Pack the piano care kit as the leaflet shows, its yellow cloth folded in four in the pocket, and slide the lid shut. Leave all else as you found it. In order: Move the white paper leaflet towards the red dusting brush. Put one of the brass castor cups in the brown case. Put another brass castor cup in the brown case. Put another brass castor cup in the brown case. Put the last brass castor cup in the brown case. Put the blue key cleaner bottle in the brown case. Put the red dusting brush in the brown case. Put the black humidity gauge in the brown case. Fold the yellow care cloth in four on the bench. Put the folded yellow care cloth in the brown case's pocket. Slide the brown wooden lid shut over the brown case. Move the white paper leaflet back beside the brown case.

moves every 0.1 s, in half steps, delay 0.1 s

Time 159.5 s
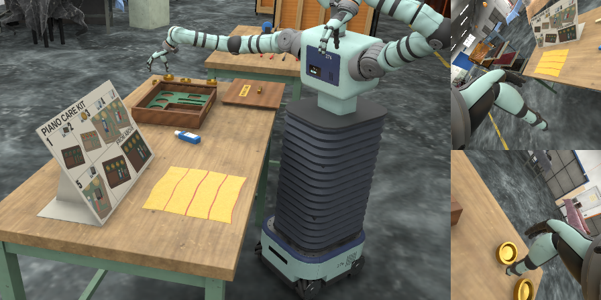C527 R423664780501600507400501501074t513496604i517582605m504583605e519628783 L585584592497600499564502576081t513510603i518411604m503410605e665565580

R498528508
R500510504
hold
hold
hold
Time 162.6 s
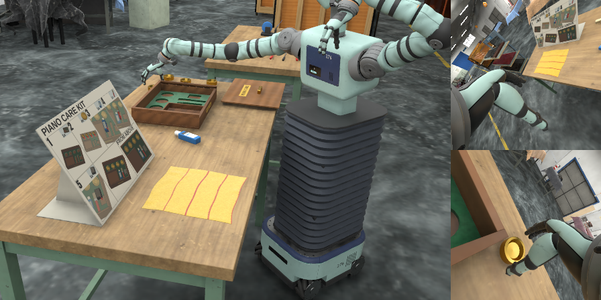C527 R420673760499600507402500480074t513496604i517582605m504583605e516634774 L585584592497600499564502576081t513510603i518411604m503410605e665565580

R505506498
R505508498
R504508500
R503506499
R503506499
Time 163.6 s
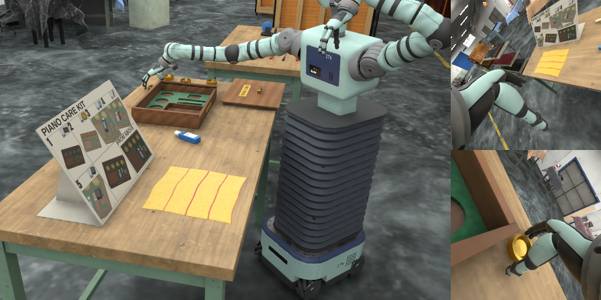C527 R421678760499600507402500480074t513496604i517582605m504583605e517637774 L585584592497600499564502576081t513510603i518411604m503410605e665565580

R503496499t500505500i500495500m500496500
Rt500506500i500494500m500495500
Ri500494500m500495500
Rt500505500i500494500m500495500
Rt500505500i500494500m500495500
Rt500505500i500494500m500495500
Rt500505500i500501500m500495500
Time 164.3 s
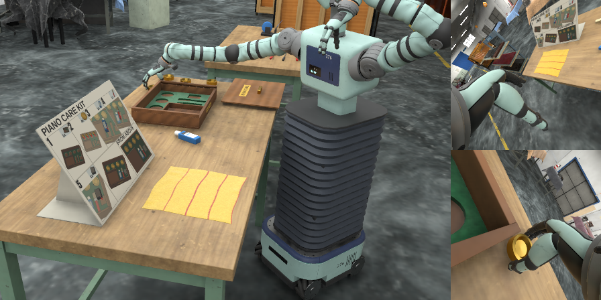C527 R421678760499600507402500480057t513504604i517573605m504575605e517637774 L585584592498600499564502576081t513510603i518411604m503410605e665565580

Rt500505500m500495500
Rt500499500m500495500
Rt500502500i500497500m500499500
Rt500509500i500493500m500498499
Rt500517499i500489500m500496499
Rt500518498i500490499m500495499
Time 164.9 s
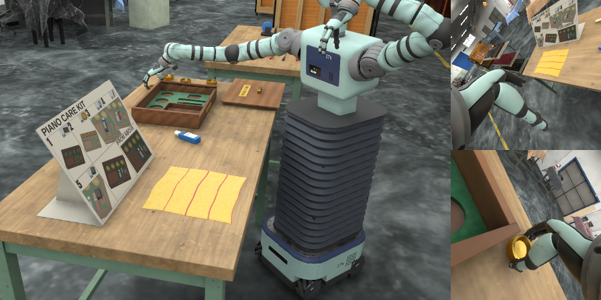C527 R421678760499600507402500480050t513508605i517571605m504570605e517637774 L585584592498600499564502576081t513510603i518411604m503410605e665565580

R503492499i500489499m500493499
R502484501t501517498
R502470501
R503458499
R504448497
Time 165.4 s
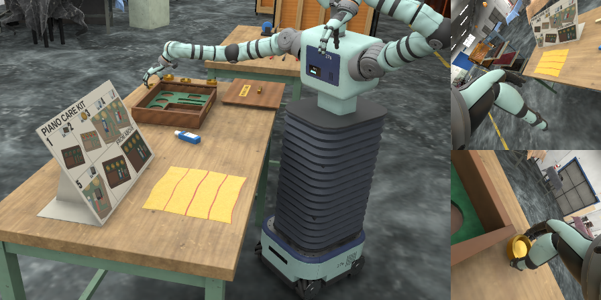C527 R420675760499600507402500480049t513509605i518570605m503570605e516636774 L585584592498600499564502576081t513510603i518411604m503410605e665565580

R505440498
R504436500
R504442497500498500500
R505450489500494500500
R510466480500490500500
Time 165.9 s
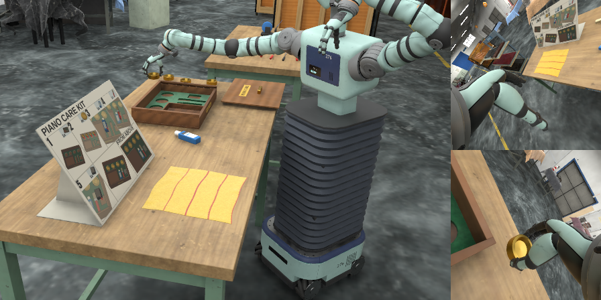C527 R421661760498600507402500479049t513509605i518570605m503570605e515630776 L585584592498600499564502576081t513510603i518411604m503410605e665565580

R514482473498484499500
R514490469500480500500
R513494466500480500500
R514496464500480500500
R515496465500480500500
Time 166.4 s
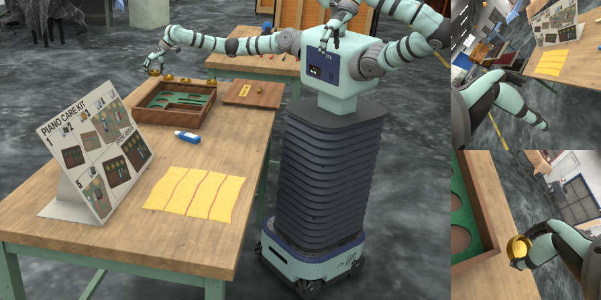C527 R423657752498600507406500465049t513509605i518570605m503570605e515630776 L585584592498600499564502576081t513510603i518411604m503410605e665565580

R515496465498478499500
R514496467498478499500
R514494467499480502500
R516494468500480500500
R514496467500480500500
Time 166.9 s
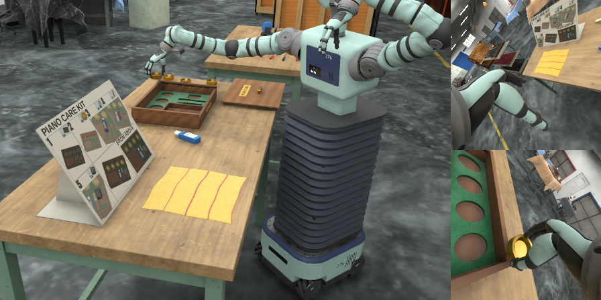C527 R427657743496600506415500447049t513509605i518570605m503570605e515632775 L585584592498600499564502576081t513510603i518411604m503410605e665565580

R514496467500478500500
R514494467500478500500
R514494469498480499500
R514494467498480499500
R514494467500480500500
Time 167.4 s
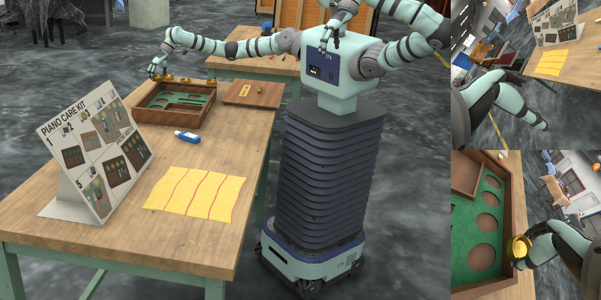C527 R431657734495600505428500431049t513509605i518570605m503570605e514633773 L585584592498600499564502576081t513510603i518411604m503410605e665565580

R514496467500480500500
R513496466500478500500
R513494466500478500500
R515494465500480500500
R514494467499480502500t502517498i499489499
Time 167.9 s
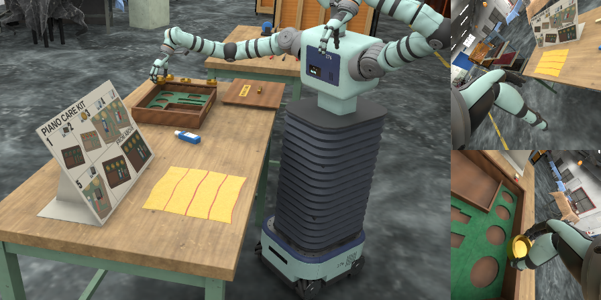C527 R435657724494600504445501417049t513509605i518570605m503570605e512634768 L585584592498600499564502576081t513510603i518411604m503410605e665565580

R514494467499480502500
R514496467500480500500
R514498469498480499500
R510504476498484499500
R509510482500490500500
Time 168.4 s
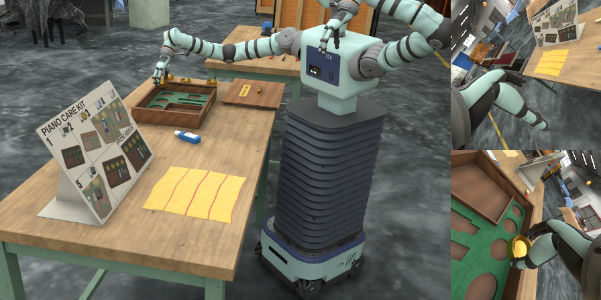C527 R438657716493600503460500408049t514509605i518570605m503570605e511634765 L585584592497600499564502576081t513510603i518411604m503410605e665565580

R507514490500494500500
R504510497
R503502499
hold
hold
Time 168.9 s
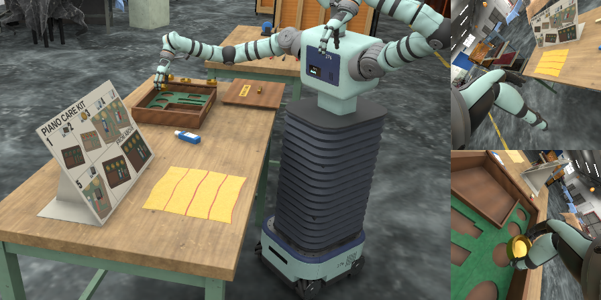C527 R439660714493600502465500406049t514509605i518570605m503570605e511636763 L585584592497600499564502576081t513510603i518411604m503410605e665565580

R504502502
R504508502
R504512502
R502516501
R502522501
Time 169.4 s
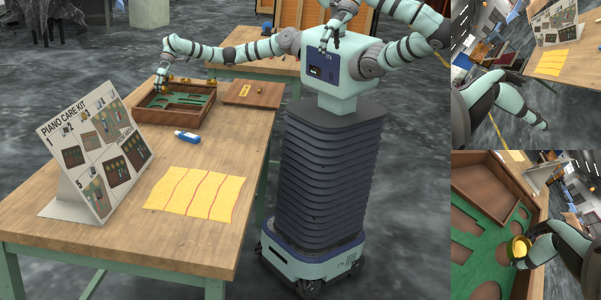C527 R439663714493600502465500406049t514509605i518570605m503570605e512637763 L585584592497600499564502576081t513510603i518411604m503410605e665565580

R504524502t500517497i499489499m501494499
R504522502
R504520502
R503516499
R501510498
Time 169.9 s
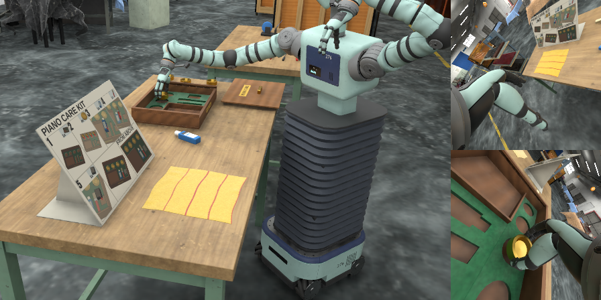C527 R439670714493600502465500406049t514509604i517570605m504570605e513640763 L585584592497600499564502576081t513510603i518411604m503410605e665565580

hold
R503496499
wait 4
R502496501t499517498
hold
hold
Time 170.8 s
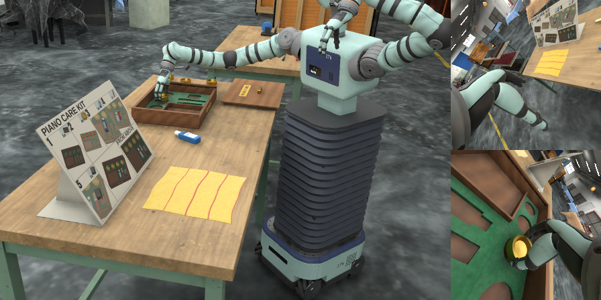C527 R439672714493600502465500406049t513509604i517570605m504570605e513641762 L585584592497600499564502576081t513510603i518411604m503410605e665565580

R504496502
R504498502
R502500501
R502502501
R502502501
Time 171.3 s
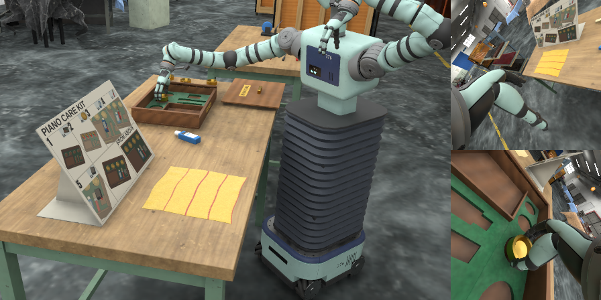C527 R439673714493600502465500406049t512509604i517570605m504570605e513641762 L585584592497600499564502576081t513510603i518411604m503410605e665565580

R503502499
R504502500
R504502502
R502502501
R503502499t502517498
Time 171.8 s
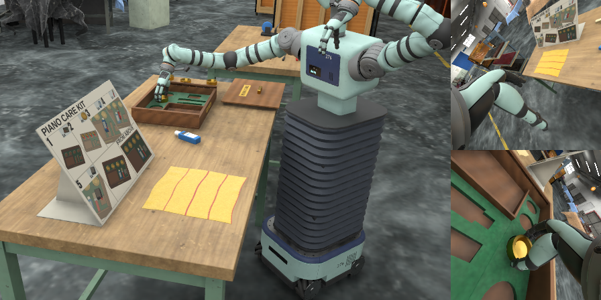C527 R439674714493600502465500406049t512509604i517570605m504570605e513642762 L585584592498600499564502576081t513510603i518411604m503410605e665565580

R503502499
R502502501
R502496501
hold
hold
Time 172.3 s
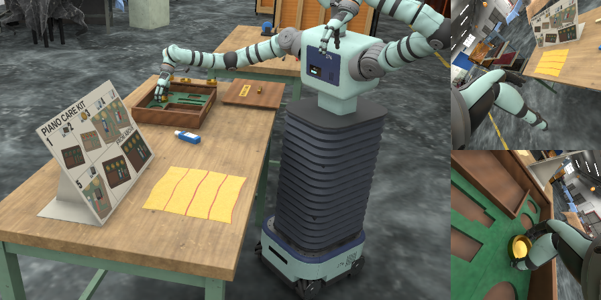C527 R439675714493600502465500406049t513509604i517570605m504570605e513642762 L586584591497600499564502576081t513510603i518411604m503410605e665565580

hold
hold
hold
Rt501514499i499492500m500495500
Rt500505500i500497500m500498500
Rt500499500i500501500m500501500
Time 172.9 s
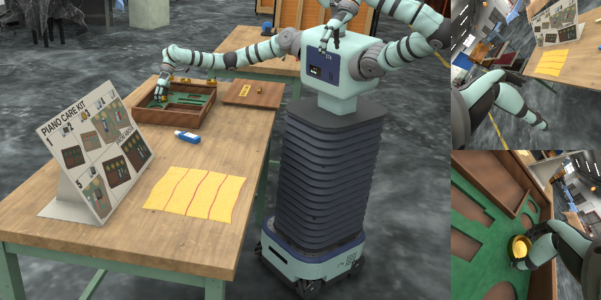C527 R438675714493600502465500406049t513508604i517570605m503570605e513642762 L585584592497600499564502576081t513510603i518411604m503410605e665565580

Rt500499500i500501500
Rt500499500i500502500m500502500
Rt500498500i500502500m500502500
Rt500495500i500505500m500505500
Rt500493500i500508500m500506500
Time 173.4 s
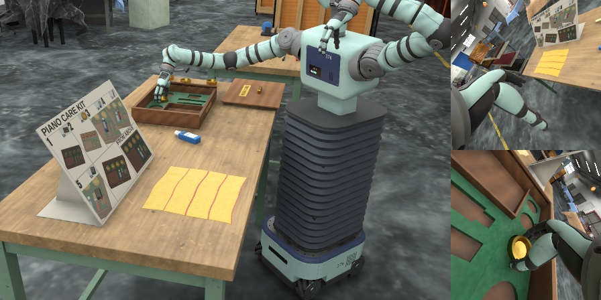C527 R438675714493600502465500406055t513506604i517573605m503573605e513642762 L585584592497600499564502576081t513510603i518411604m503410605e665565580

Ri500506500
Rt500497500i500502500
hold
hold
R502486501t500498500i500503500m500504500
R503474499
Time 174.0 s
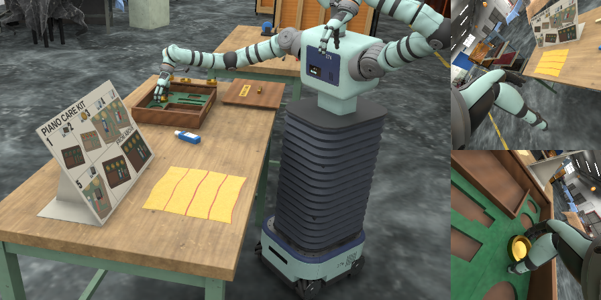C527 R438674714493600502465500406068t513499604i517580605m503579606e513642762 L585584592497600499564502576081t513510603i518411604m503410605e665565580

R503460499
R504448502
R504442502
R502440501
R500450509500504500500
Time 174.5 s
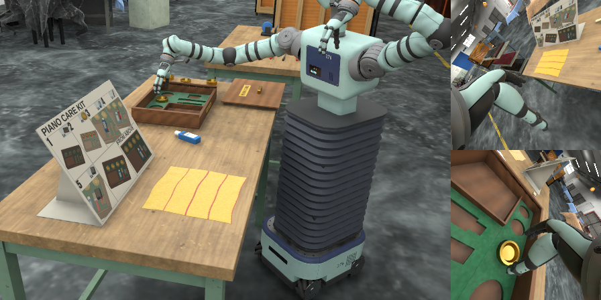C527 R439663714493600502465500406072t513497604i517582605m503582605e512638763 L585584592497600499564502576081t513510603i518411604m503410605e665565580

R502462519502510501500
R503478530502514501500
R502490541502518501500
R500494545500522500500
R502496546500522500500
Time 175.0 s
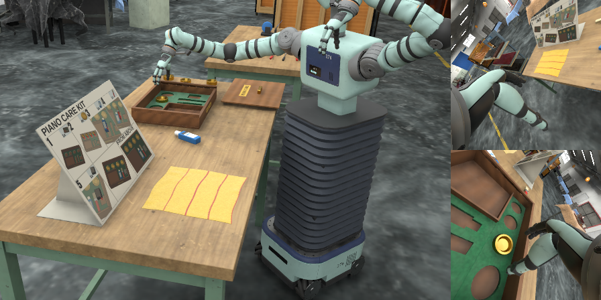C527 R438656722493600504453501412072t513497604i517582605m503582605e513634768 L585584592497600499564502576081t513510603i518411604m503410605e665565580

R502496544502520501500
R501496543502520501500
R501498543502522501500
R501496543502522501500
R502496541502522501500
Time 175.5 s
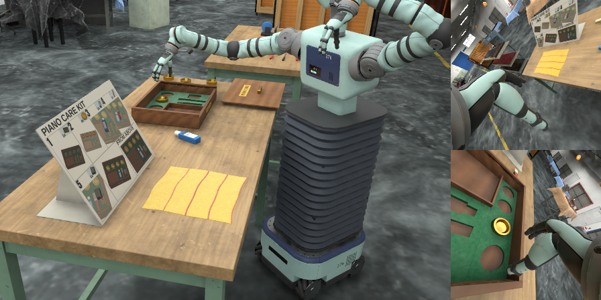C527 R437656734494600507436501423072t513497604i517582605m503582605e517633777 L585584592497600499564502576081t513510603i518411604m503410605e665565580

R501496543502522501500
R501496543502522501500
R500496545502522501500
R502494546502520501500
R502494544502520501500
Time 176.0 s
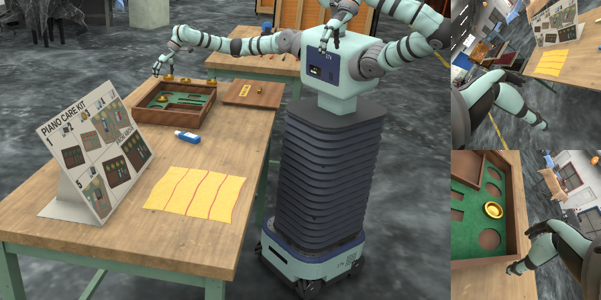C527 R436656747495599509420501440072t513497604i517582605m503582605e521631785 L585584592497600499564502576081t513510603i518411604m503410605e665565580

R502496544502522501500
R501498543502522501500
R502496541502522501500e508500511
R501494543502522501500
R501496543502520501500
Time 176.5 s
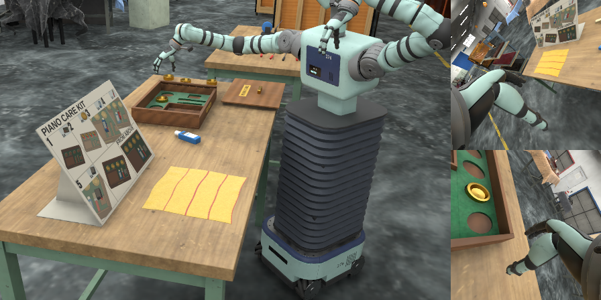C527 R435656758496599511410502456072t513497604i517582605m503582605e524630788 L585584592498600499564502576081t513510603i518411604m503410605e665565580

R501496543504520502500
R502496544504522502500
R502496544502522501500
R502496544502522501500
R501496543502522501500
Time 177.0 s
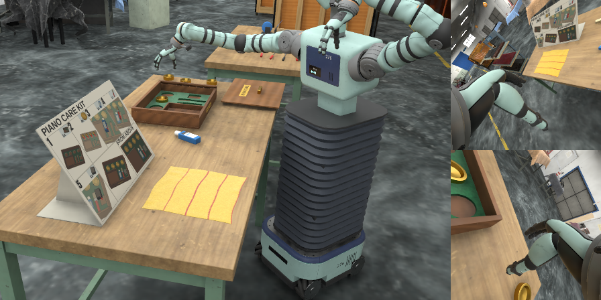C527 R435656770498599513403501475072t513497604i517582605m503582605e527628792 L585584592497600499564502576081t513510603i518411604m503410605e665565580

R502494541502522501500
R501494543502522501500
R501496543502520501500
R502496541504520502500
R502496541504522502500
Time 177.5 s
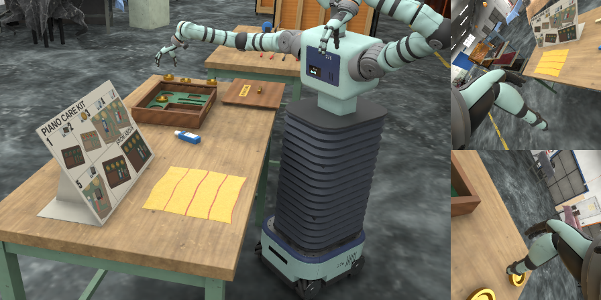C527 R433656783500599515400501497072t513497604i517582605m503582605e528625794 L585584592498600499564502576081t513510603i518411604m503410605e665565580

R502496541502522501500
R501496543502522501500
R501498543502520501500
R500508545502514501500
R499520547502510501500
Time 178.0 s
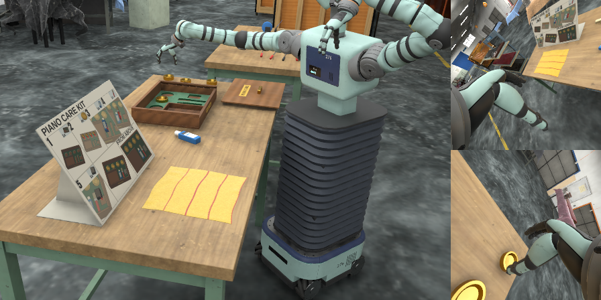C527 R432657796503599516401500516072t513497604i517582605m503582605e528624794 L585584592497600499564502576081t513510603i518411604m503410605e665565580

R500528545
R499532542
R500536531
R502538519
R504530509
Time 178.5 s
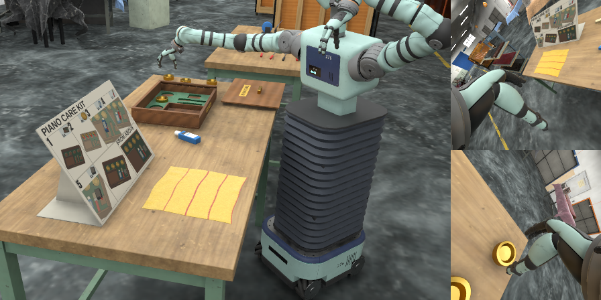C527 R431666805503599516402500518072t513497604i517582605m503582605e527627793 L585584592497600499564502576081t513510603i518411604m503410605e665565580

R504522502
R504512500
hold
hold
R503494499
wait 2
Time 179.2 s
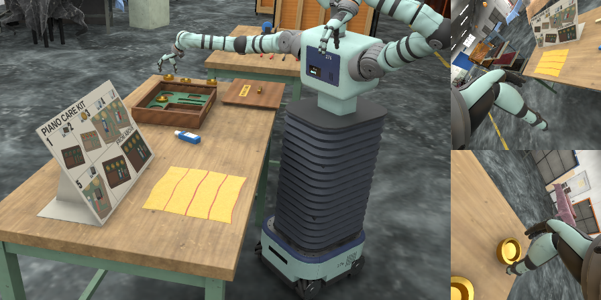C527 R432671806503599516402500518072t513497604i517582605m503582605e528630792 L585584592498600499564502576081t513510603i518411604m503410605e665565580

hold
hold
hold
R504496497
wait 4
R503500499
R504502500
R504504500
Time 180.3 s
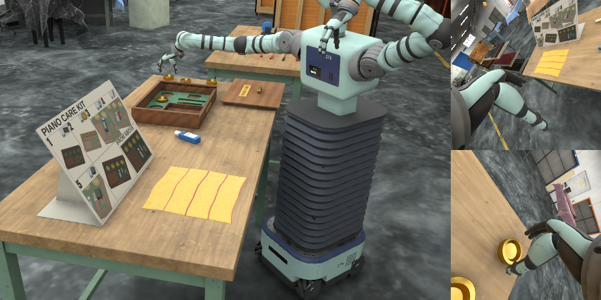C527 R432672806503599516402500518072t513497604i517582605m503582605e528630792 L585584592498600499564502576081t513510603i518411604m503410605e665565580

R504506497
R504506497
R503508499
R503508499
R504508500
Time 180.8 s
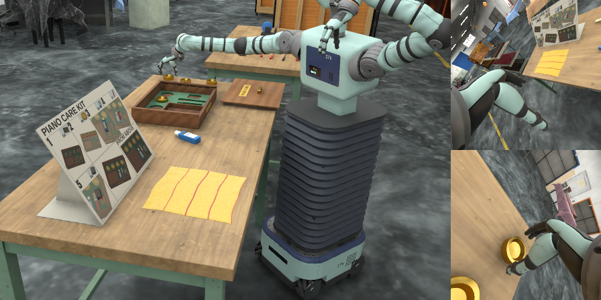C527 R432675805503599516402500518072t513497604i517582605m503582605e528631792 L585584592498600499564502576081t513510603i518411604m503410605e665565580

R504508500
R504506500
R504504500
R503504499
R503502499
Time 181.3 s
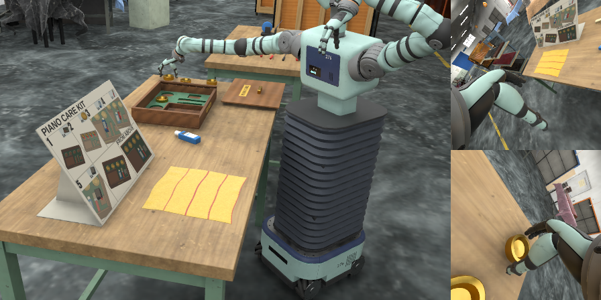C527 R432678806503599516402500518072t513497604i517582605m503582605e528633792 L585584592498600499564502576081t513510603i518411604m503410605e665565580

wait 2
Rt500502500i500499500m500499500
Rt500505500i500495500m500495500
Rt500505500
Rt500505500i500495500m500495500
Rt500505500i500495500m500495500
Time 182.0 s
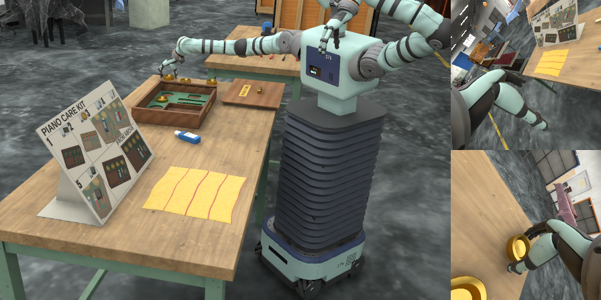C527 R432678806503599516402500518064t513501604i517578605m503578605e528633792 L585584592498600499564502576081t513510603i518411604m503410605e665565580

Rt500505500i500495500m500495500
Rt500505500i500495500m500495500
Rt500505500i500495500m500495500
Rt500504500i500499500m500495500
Rt500501500m500499500
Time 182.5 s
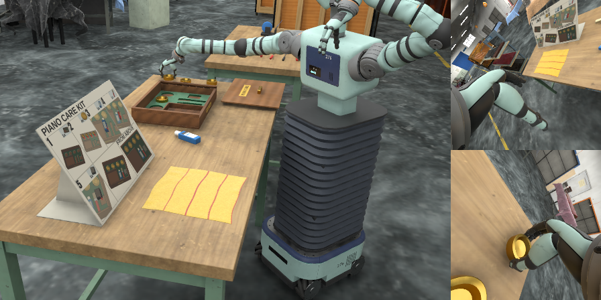C527 R432678806503599516402500518051t513507605i517572605m503571606e528633792 L585584592498600499564502576081t513510603i518411604m503410605e665565580

Rt500507500i500496500m500499499
Rt500512499i500492500m500497499
Rt500515499i500491500m500496499
Ri500490499m500494499
hold
Rt501514498
hold
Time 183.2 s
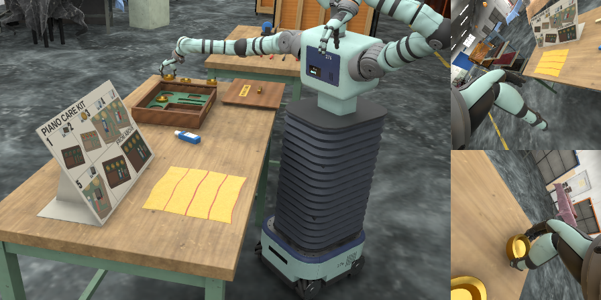C527 R432678806503599516402500518049t512509605i518570605m503570605e528633792 L585584592498600499564502576081t513510603i518411604m503410605e665565580

hold
R503486499
R503476499
R504464500
R504452500
R503442499
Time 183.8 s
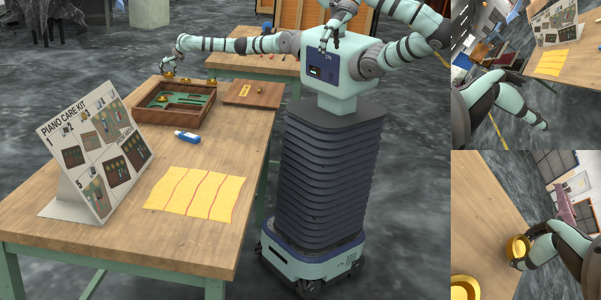C527 R432673806503599516402500518049t513509604i518570605m503570605e529631793 L585584592498600499564502576081t513510603i518411604m503410605e665565580

R502438501
R501440498
R503444495501498498500
R505458482499492497500
R507472468500486500500
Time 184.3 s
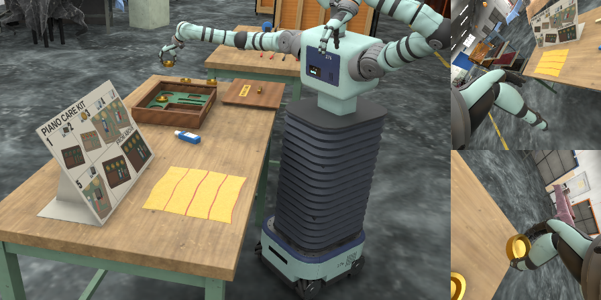C527 R432659805503599516401501517049t513509604i518570605m503570605e528625794 L585584592498600499564502576081t513510603i518411604m503410605e665565580

R507484459499482502500
R509492455500480500500t502515499
R509496451500480500500
R509494451498480499500
R508494453498480499500
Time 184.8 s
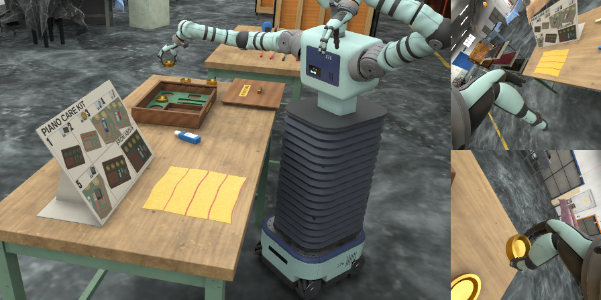C527 R434657793500599517400500499049t513509605i518570605m503570605e530625796 L585584592498600499564502576081t513510603i518411604m503410605e665565580

R507494454498480499500
R507496454500478500500
R508496453499478502500
R508496453497480501500
R507494454498480499500
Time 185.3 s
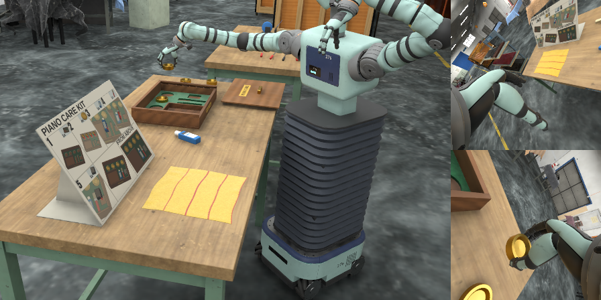C527 R436657778497599516403500477049t514509605i518570605m503570605e530627796 L585584592498600499564502576081t513510603i518411604m503410605e665565580

R507494454500480500500
R506494454500480500500
R506494452498478499500
R506492452498478499500
R506492452500480500500
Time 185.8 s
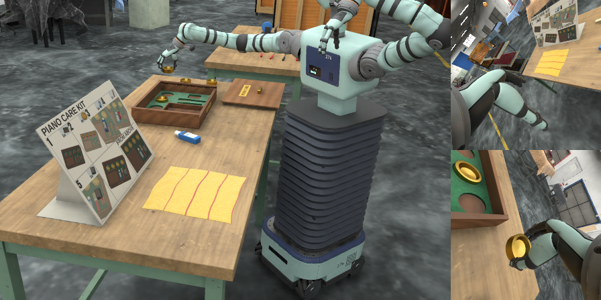C527 R438656765494599515409501458049t514509605i518570605m503570605e528628793 L585584592498600499564502576081t513510603i518411604m503410605e665565580

R506494452500480500500
R508496453500480500500
R508494453499480502500
R508496453497478501500
R506496452498478499500
